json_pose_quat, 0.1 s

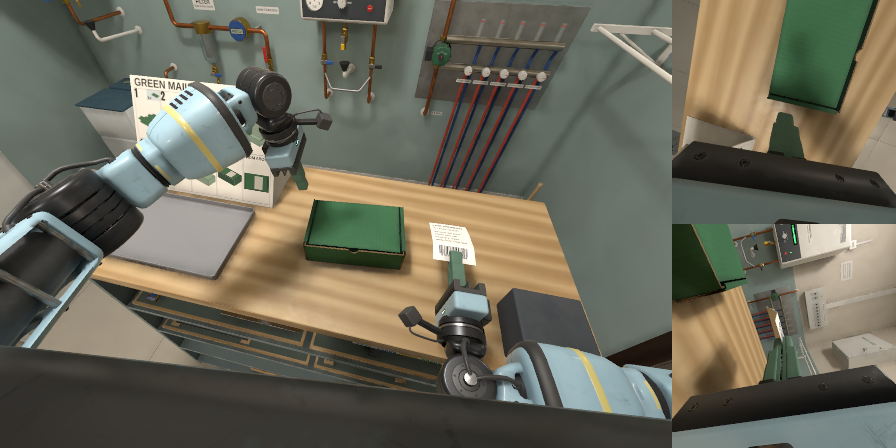R 433 -183 988, 99 -10 6, -6 1 100, 0. L 587 129 1013, 6 -21 -98, -100 2 -7, 0. Base. Head 6 49. Camera 124 8 1415, 66 7 -75, 10 -100 0
{"right": {"position": [0.433, -0.183, 0.988], "rotation": [0.541, 0.508, 0.461, 0.487], "gripper": 0.000}, "left": {"position": [0.587, 0.129, 1.013], "rotation": [0.050, 0.693, -0.713, 0.097], "gripper": 0.000}, "base": [0.000, 0.000, 0.000], "head": [0.099, 0.849]}

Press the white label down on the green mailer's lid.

{"right": {"position": [0.473, -0.135, 0.988], "rotation": [0.519, 0.513, 0.483, 0.483]}, "left": {"position": [0.588, 0.109, 1.012]}}
